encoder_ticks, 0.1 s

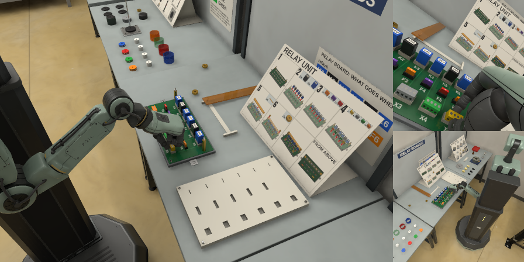R joints -87 -6 125 -12 -80 18, 124 445 45, 1 6 -100, 37 93 6, 3, tips 19 40 149, 22 70 151, 8 54 76, -14 52 67. Torso joints 633. Base. Camera 718 96 784, -56 43 -71, 61 79 -1
1055,1974,3467,1914,1142,2248,3,19,40,149,22,70,151,8,54,76,-14,52,67,633,0,0,2048

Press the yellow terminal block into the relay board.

1055,1975,3467,1914,1141,2247,2,19,41,148,22,70,150,8,54,77,-14,52,67,633,0,0,2048
